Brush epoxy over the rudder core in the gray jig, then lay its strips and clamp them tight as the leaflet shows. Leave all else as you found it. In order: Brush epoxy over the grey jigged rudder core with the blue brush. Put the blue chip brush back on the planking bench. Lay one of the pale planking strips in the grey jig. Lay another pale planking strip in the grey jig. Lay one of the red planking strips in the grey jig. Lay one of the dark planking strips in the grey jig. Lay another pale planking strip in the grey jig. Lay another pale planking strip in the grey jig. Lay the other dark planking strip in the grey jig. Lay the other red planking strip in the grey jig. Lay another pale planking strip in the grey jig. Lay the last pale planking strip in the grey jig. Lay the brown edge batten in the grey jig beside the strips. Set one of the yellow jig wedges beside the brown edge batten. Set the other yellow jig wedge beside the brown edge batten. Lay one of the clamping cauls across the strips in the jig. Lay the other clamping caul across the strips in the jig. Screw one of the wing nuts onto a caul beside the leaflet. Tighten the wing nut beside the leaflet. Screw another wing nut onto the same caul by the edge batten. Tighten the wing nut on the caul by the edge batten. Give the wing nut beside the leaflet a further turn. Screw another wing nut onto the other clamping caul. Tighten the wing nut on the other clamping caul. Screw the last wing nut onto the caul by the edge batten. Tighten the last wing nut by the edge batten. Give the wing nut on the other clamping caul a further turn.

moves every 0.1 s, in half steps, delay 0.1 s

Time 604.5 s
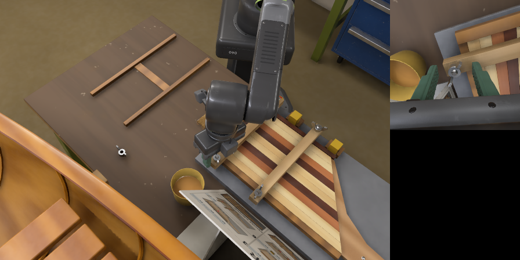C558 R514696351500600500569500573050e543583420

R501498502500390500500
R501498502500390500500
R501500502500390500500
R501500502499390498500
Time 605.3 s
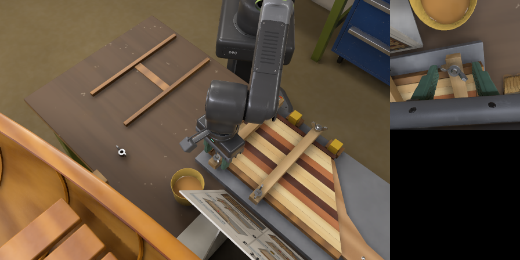C558 R514696351500600500421500561050e543583420

R501498502500390500500
R501500502500390500500
R501500502500390500500
R501498502500390500500
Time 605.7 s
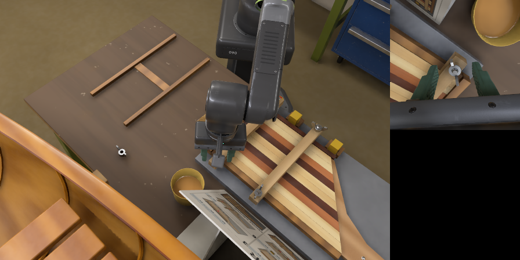C558 R514697351500600500402500482050e543583420

R501498502500390500500
R501498502500390500500
R501498502500390500500
R501498502499390498500
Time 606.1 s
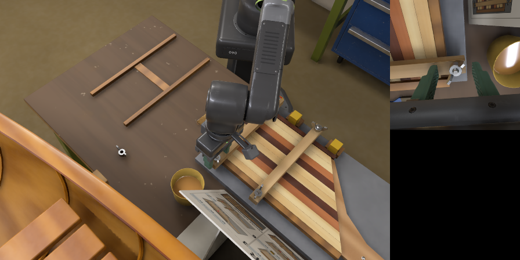C558 R514696351500600501447500415050e543583420

R501498502499390498500
R500498500498390501500
R500500500498390501500
R501500502500390500500
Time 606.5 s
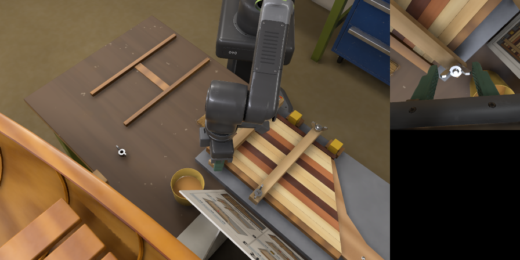C558 R514696350500600500527500404050e543583420

R501498502500390500500
R501498502500390500500
R501498502500396500460
R501498502500434500460
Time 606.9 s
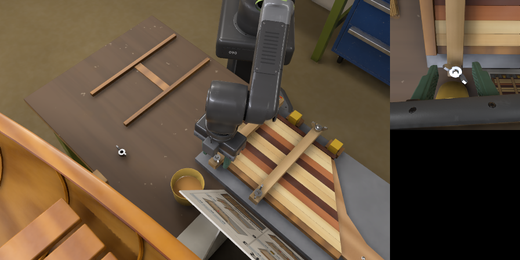C558 R514696351500600501589500454050e543583420

R501498502500476500460
R501498502500496500460
hold
hold
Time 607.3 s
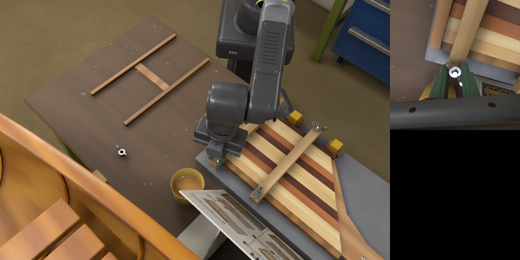C558 R515696350500600501593500464017e543583420

hold
hold
hold
hold
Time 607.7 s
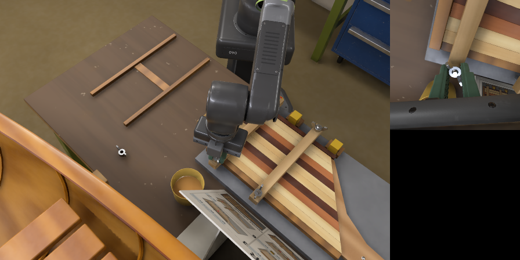C558 R515696350500600501593500464017e543583420

hold
hold
hold
hold
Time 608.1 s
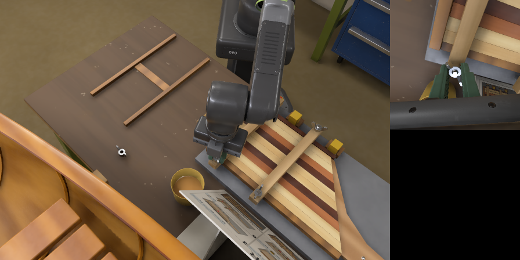C558 R515696350500600501593500464017e543583420

hold
hold
R501498502500546500504
R501498502498594501500
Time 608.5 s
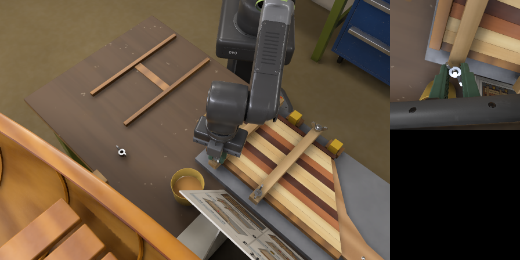C558 R515696350500600501587500452017e543583420

R501498502498610501500
R499498502500610500500
R499498502500610500500
R499498502500610500500
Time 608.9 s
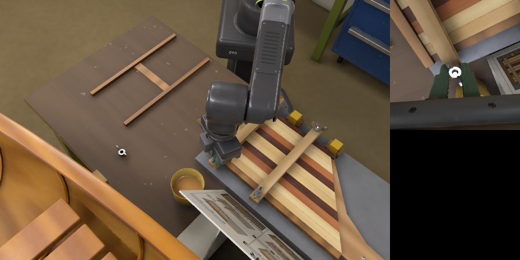C558 R515696350500600500523500403017e543583420

R499498504500610500500
R499498504501612502500
R499498504502612501500
R499498504502610499500
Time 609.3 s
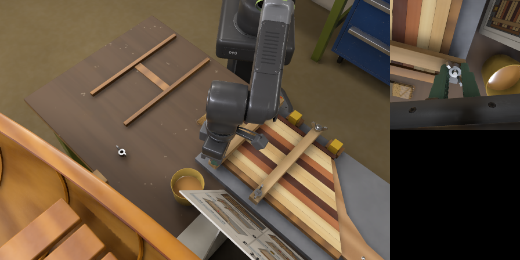C558 R515696350500600500443500418017e543583420

R499498504500610500500
R500498506500610500500
R500498506502612499500
R500498506502612499500
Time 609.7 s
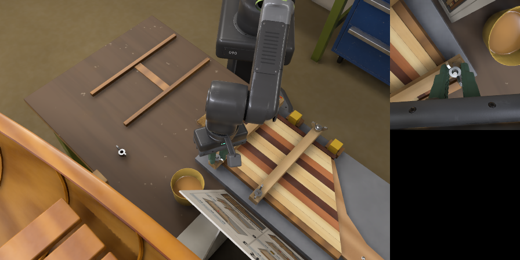C558 R514697350500600500401500487017e543583420

R500498506502610499500
R502498506502610499500
R502498506502610499500
R502498506502610499500
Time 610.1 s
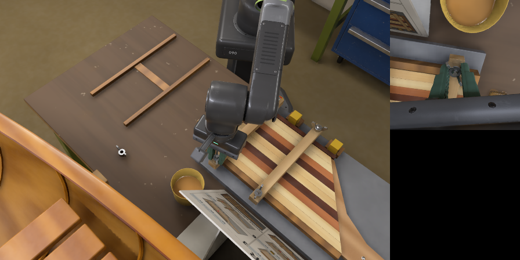C558 R514697350500600500424500565017e543583420

R502498506502612499500
R502498506502612499500
R502498506500610500500
R502498506500610500500
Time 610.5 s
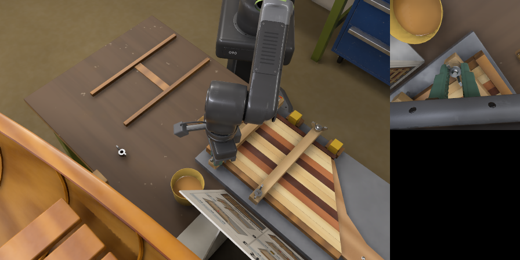C558 R514697350500600500497500600017e543583420

R501498504502610499500
R503498503502610499500
R503498503500612500500
R503498503500612500500
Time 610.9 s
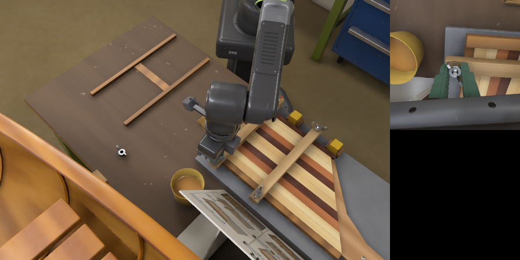C558 R514697350500600500573500569017e543583420

R501496504500610500500
R501496504500602500533
R501496502500564500500
hold
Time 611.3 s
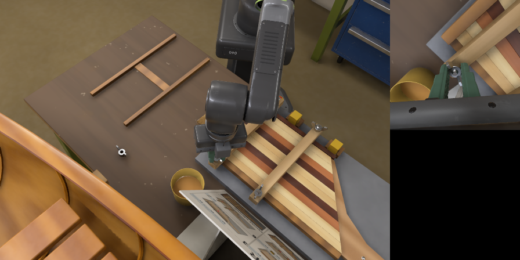C558 R514697350500600500600500507017e543583420

hold
hold
R501500502
hold
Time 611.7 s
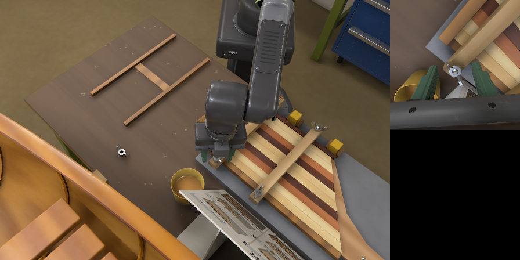C558 R514696351500600500600500506050e543583420

hold
hold
hold
hold
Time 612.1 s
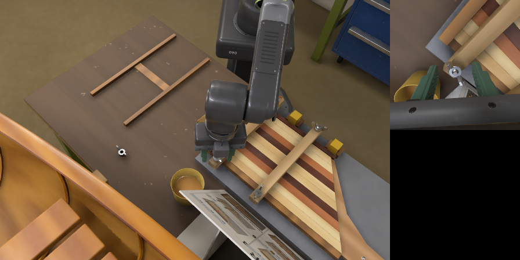C558 R514696351500600500600500506050e543583420

hold
hold
hold
hold
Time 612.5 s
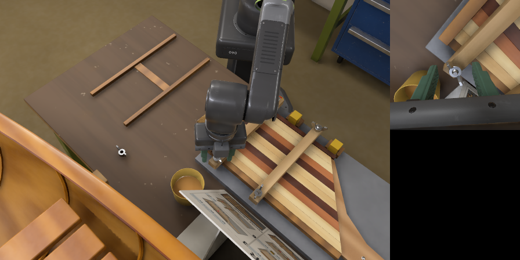C558 R514696351500600500600500506050e543583420

hold
hold
hold
hold
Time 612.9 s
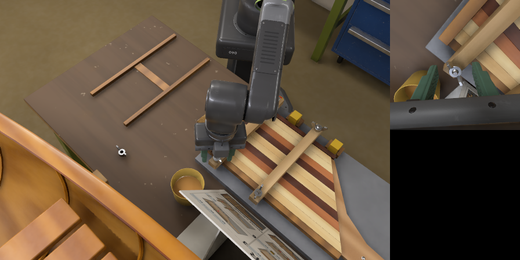C558 R514696351500600500600500506050e543583420

hold
hold
hold
hold
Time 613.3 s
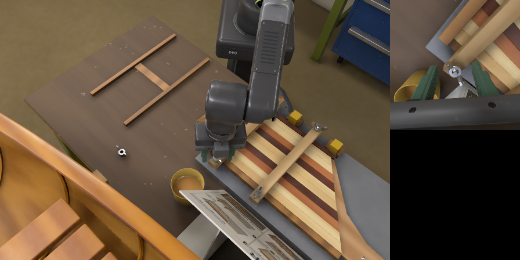C558 R514696351500600500600500506050e543583420

hold
hold
hold
hold
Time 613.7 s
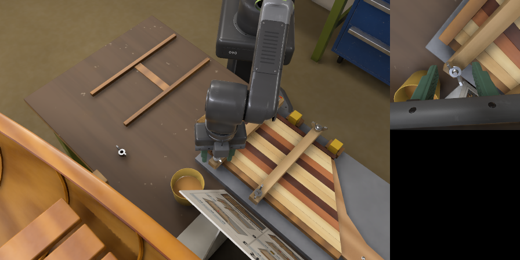C558 R514696351500600500600500506050e543583420

hold
hold
hold
hold
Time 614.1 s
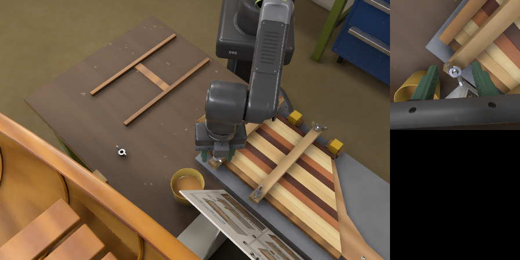C558 R514696351500600500600500506050e543583420

hold
hold
hold
hold
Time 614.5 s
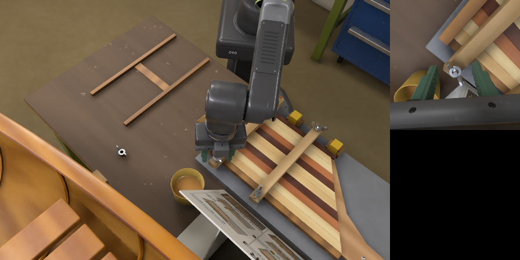C558 R514696351500600500600500506050e543583420

hold
hold
hold
hold
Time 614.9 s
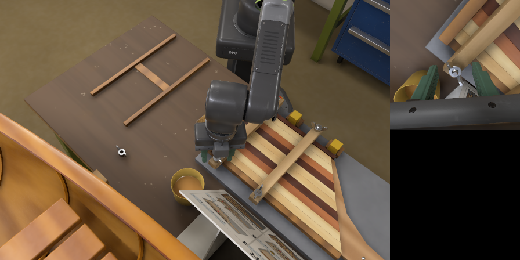C558 R514696351500600500600500506050e543583420

hold
hold
hold
hold
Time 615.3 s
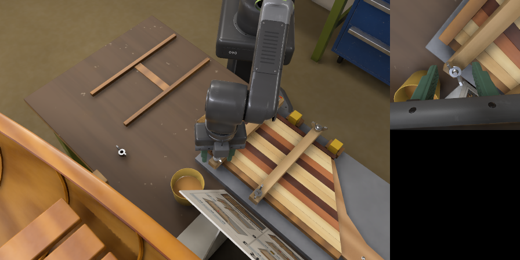C558 R514696351500600500600500506050e543583420

hold
hold
R501476502
R499454502
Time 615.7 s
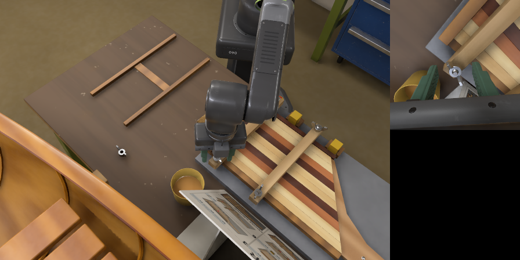C558 R514695351500600500600500506050e543582421

R483450505500496500500
R465462508500488500494
R458476507500464500500
R460486507500440500500
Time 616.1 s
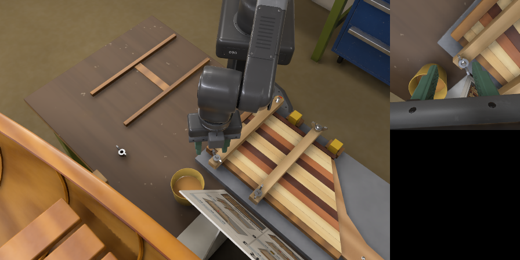C558 R508686352500600500598500519044e540580424

R461494509500428500494
R461496509500426500500
R461496509500426500494
R461496509500424500500
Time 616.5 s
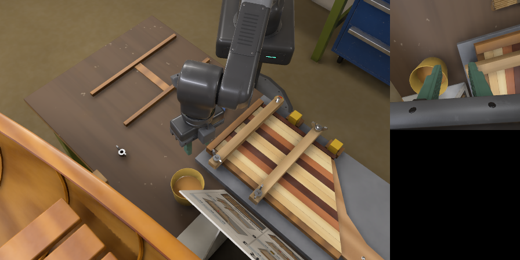C558 R500686353500600500573499568032e536580424

R461498509500424500497
R461498509500426500500
R461498509500426500500
R461498509500426500500
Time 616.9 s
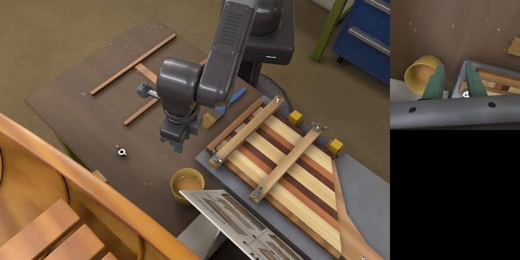C558 R491685355501600500525499597029e532581424

R462500506500424500500
R460500507498424501500
R461498509498426501500
R461498509501426502500
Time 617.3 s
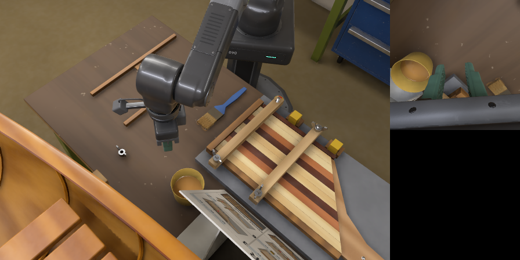C558 R482685356500600500469500595029e527583424

R463498508501426502500
R463500508500426500500
R461500509500424500500
R463504508500424500500
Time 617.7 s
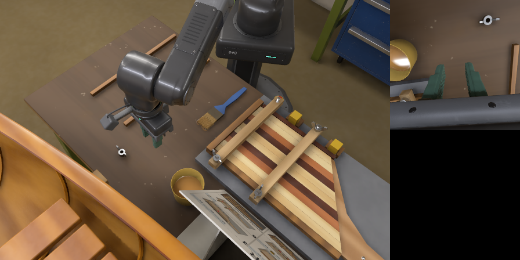C558 R473686357500600500423500563029e523585423

R463506508500426500500
R463510508500426500500
R465512508500426500500
R469516507500424500500
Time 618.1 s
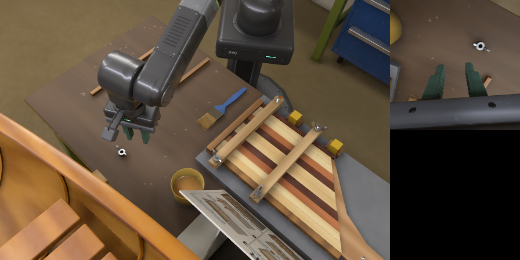C558 R465688359500600500401500512029e518588422

R469522507500424500500
R471524506498426501500
R475526507498426501500
R477528506501428502500
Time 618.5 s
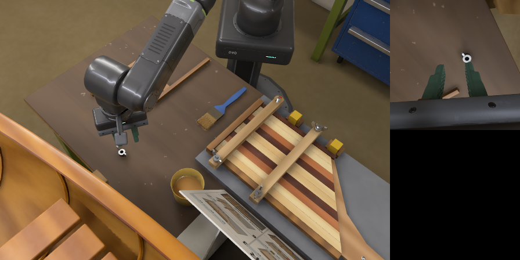C558 R458694360501600500410501457029e513592421

R479532506501438502500
R481536505500452500500
R483532505498474501500
R487526504498492501500
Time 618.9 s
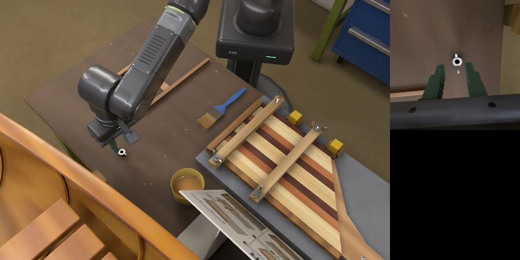C558 R453701361500600500431500428029e509596418

R495514504
hold
hold
hold
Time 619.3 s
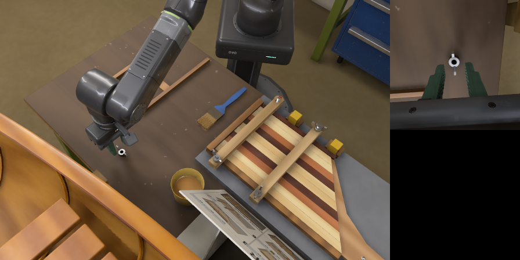C558 R452703361500600500431500428029e508597418

hold
hold
R504496501
hold
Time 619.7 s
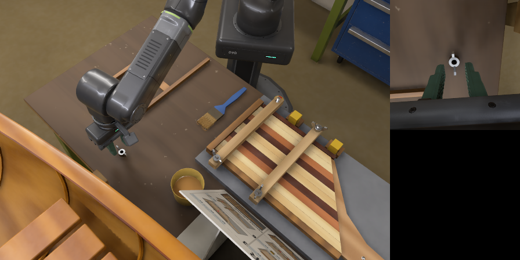C558 R452703361500600500431500428029e509597418

hold
hold
hold
hold
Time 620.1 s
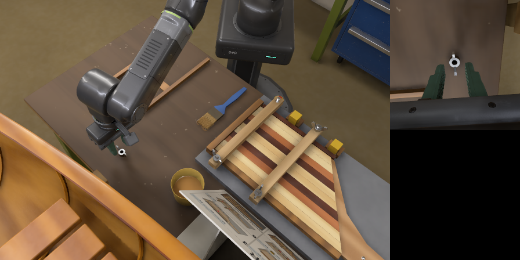C558 R453703361500600500431500428029e509597418

hold
hold
hold
hold
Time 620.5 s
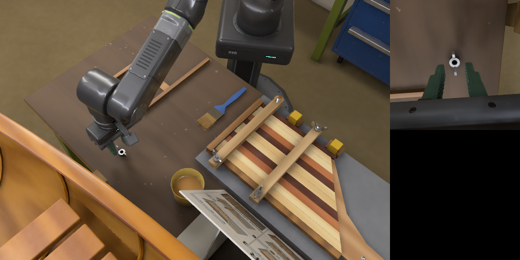C558 R453703361500600500431500428029e509597418

hold
hold
hold
hold
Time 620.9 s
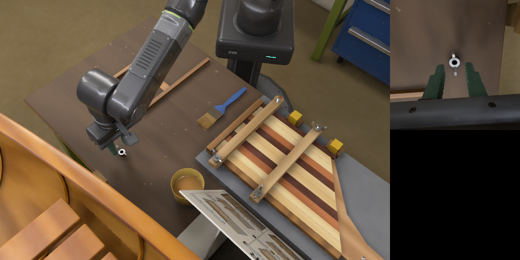C558 R453703361500600500431500428029e509597418

hold
hold
hold
hold
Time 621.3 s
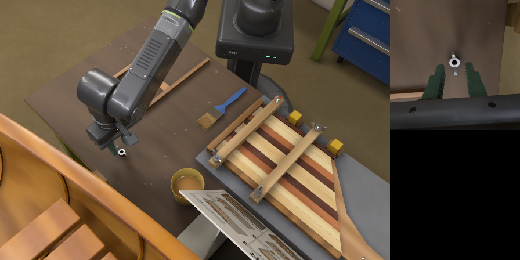C558 R453703361500600500431500428029e509597418

hold
hold
hold
hold
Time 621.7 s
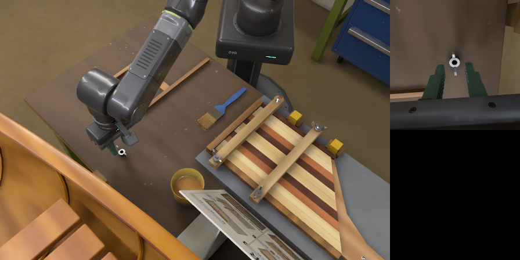C558 R453703361500600500431500428029e509597418

hold
hold
hold
hold
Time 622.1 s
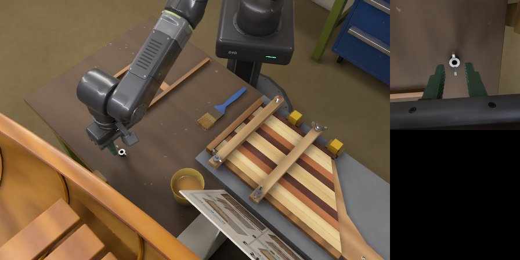C558 R453703361500600500431500428029e509597418

hold
hold
hold
hold
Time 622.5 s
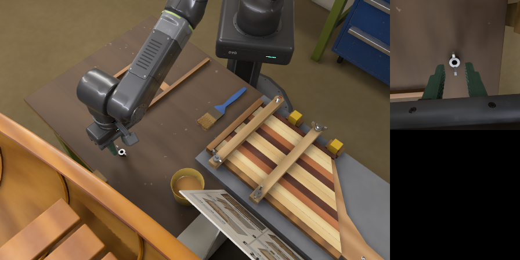C558 R453703361500600500431500428029e509597418

hold
hold
hold
hold
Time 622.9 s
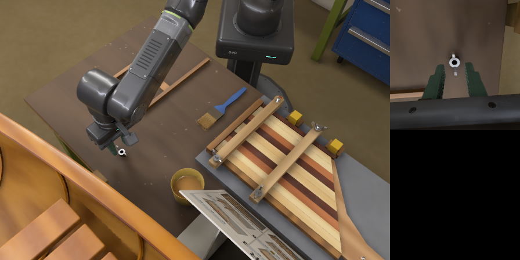C558 R453703361500600500431500428029e509597418

hold
R502508501
R502518501
R502530501
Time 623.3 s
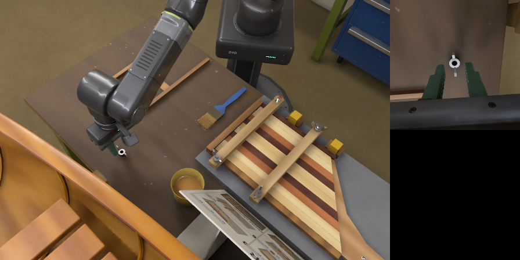C558 R453705361500600500431500428029e508598417

R502534501
R502524501
R502510501
hold
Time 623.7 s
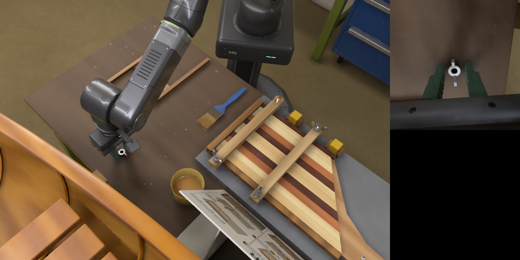C558 R453711361500600500431500428029e507601416

R502500501
R502498501500500500470
hold
hold
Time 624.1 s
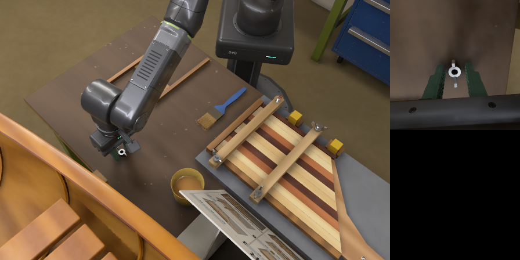C558 R453711361500600500431500428029e507601416

hold
hold
hold
hold
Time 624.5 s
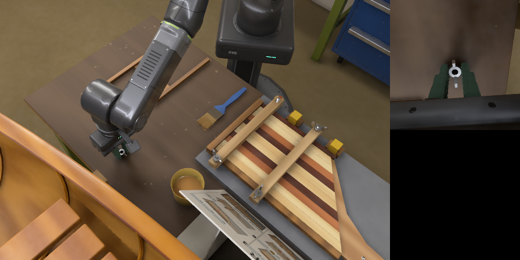C558 R453711361500600500431500428017e507601416

hold
hold
hold
hold
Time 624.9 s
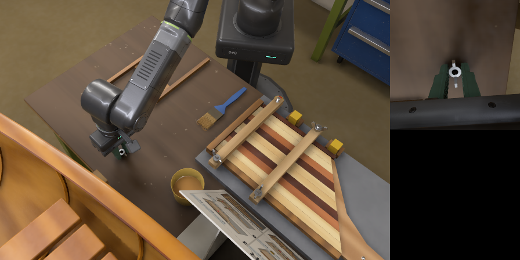C558 R453711361500600500431500428017e507601416

hold
hold
hold
hold
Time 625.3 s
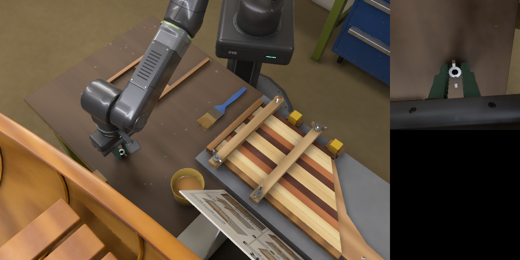C558 R453711361500600500431500428017e507601416

hold
hold
hold
hold
